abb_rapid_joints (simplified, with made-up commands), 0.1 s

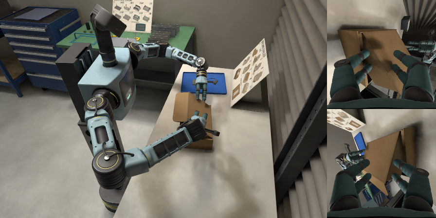R joints 94 68 -96 111 -50 53 -46, 457 -125 985, 7 76 -65, -23 -62 -75, 50, tips 18 -33 131, 19 33 131, -19 32 131, -19 -32 131. L joints 49 60 -57 101 -56 59 -69, 468 117 923, 2 -86 -51, 2 -51 86, 50, tips 19 33 131, 19 -33 131, -19 -30 131, -19 32 131. Torso joints 648. Base. Camera 437 -798 1687, -14 73 -67, 99 14 -6
T_ROB_R: MoveAbsJ [93.9,68.1,-95.8,111.4,-50.2,53.1,-46.1], v10, fine, tool0;
T_ROB_R: g_MoveTo 49.5;
T_ROB_R: Set_thumb [18.2,-32.6,130.9];
T_ROB_R: Set_index [18.6,33.2,130.9];
T_ROB_R: Set_middle [-18.6,32.3,131.0];
T_ROB_R: Set_ring [-18.6,-32.4,131.2];
T_ROB_L: MoveAbsJ [49.3,60.3,-57.3,101.4,-55.6,58.9,-68.7], v10, fine, tool0;
T_ROB_L: g_MoveTo 50.2;
T_ROB_L: Set_thumb [18.6,33.1,130.8];
T_ROB_L: Set_index [18.6,-33.3,131.0];
T_ROB_L: Set_middle [-18.6,-30.3,130.8];
T_ROB_L: Set_ring [-18.6,32.0,131.2];
Set_torso [647.6];
Set_base [0.0,0.0,0.0];

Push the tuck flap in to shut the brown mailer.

T_ROB_R: MoveAbsJ [105.3,66.4,-99.6,120.9,-67.2,53.6,-5.9], v500, fine, tool0;
T_ROB_R: g_MoveTo 49.8;
T_ROB_R: Set_thumb [18.2,-32.7,130.9];
T_ROB_R: Set_index [18.6,33.3,130.9];
T_ROB_R: Set_middle [-18.6,33.3,131.3];
T_ROB_R: Set_ring [-18.6,-32.4,130.8];
T_ROB_L: MoveAbsJ [48.4,59.1,-57.3,99.3,-55.5,58.8,-71.3], v100, fine, tool0;
T_ROB_L: g_MoveTo 50.1;
T_ROB_L: Set_thumb [18.6,33.0,131.2];
T_ROB_L: Set_middle [-18.6,-31.5,130.9];
T_ROB_L: Set_ring [-18.6,27.1,130.0];
